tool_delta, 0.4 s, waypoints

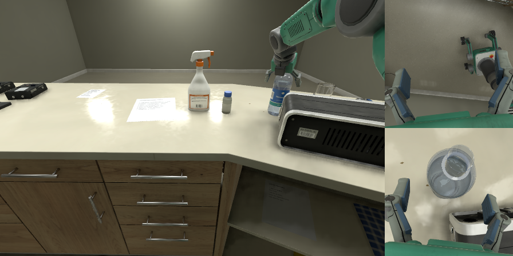R 371 200 723, 37 79 49, 80 -1 -60, 104. L -485 119 281, 0 100 0, 94 0 35, 116. Base. Head -21 30. Camera 359, 0 50 86, 100 0 0

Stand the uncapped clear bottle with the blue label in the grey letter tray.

R514500536500501500500 L500500500 B500500500 E501500
